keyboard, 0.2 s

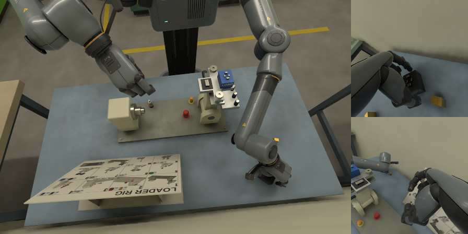R -105 405 278, 34 93 16, 43 0 -90, 17, tips 17 23 107, 26 69 109, 6 44 75, -13 40 66. L 324 723 54, 2 100 -1, -88 3 47, 43, tips 16 -6 124, 27 -87 125, 6 -44 75, -13 -40 67. Base. Camera 752, -5 92 40, 100 5 0

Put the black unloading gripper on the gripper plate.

R> x1 L> x8 thumb 0 -4 0 index 0 4 0
